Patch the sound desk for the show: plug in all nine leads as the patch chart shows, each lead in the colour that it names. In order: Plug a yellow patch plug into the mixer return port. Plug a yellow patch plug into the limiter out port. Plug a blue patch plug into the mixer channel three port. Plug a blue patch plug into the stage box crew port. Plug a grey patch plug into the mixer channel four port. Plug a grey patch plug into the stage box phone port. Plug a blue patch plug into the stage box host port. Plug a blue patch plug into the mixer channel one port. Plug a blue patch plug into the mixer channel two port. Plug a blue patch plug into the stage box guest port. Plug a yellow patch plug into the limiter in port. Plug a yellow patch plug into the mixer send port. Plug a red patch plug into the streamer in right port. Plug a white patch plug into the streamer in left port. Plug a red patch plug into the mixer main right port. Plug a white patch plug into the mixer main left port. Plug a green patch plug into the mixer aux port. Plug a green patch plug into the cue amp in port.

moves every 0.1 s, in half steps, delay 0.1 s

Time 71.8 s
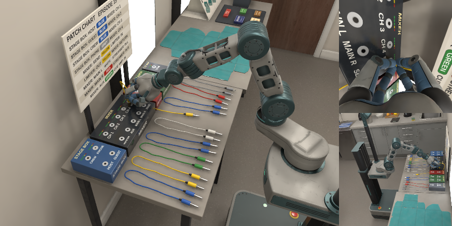C543 R464704493432568527480447582006t500489655i514500657m500514657r491500655e568621464

Rt500484502i513500500m500513500r482500503
Rt500487502i514500501m500514501
Ri509500501m500509501
Ri503500501m500503501
hold
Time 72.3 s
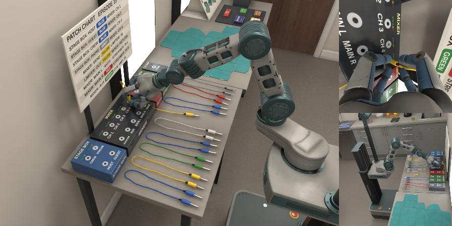C543 R464703493431567527480446582036t500473657i528500657m500528657r474500657e569621464

hold
R503496499
R513488495
R531476490
R549468485
R561466482
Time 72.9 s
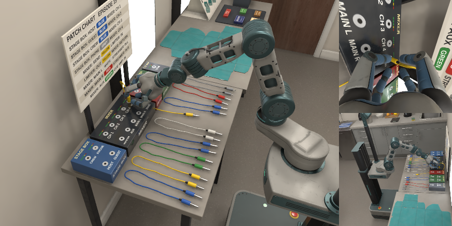C543 R467701492431567527481446582037t500472657i528500658m500528658r473500658e573619463

R565472484500498496500
R557484487502492486500
R549496490505486476500
R544500492505484471500
R544500492503482470500
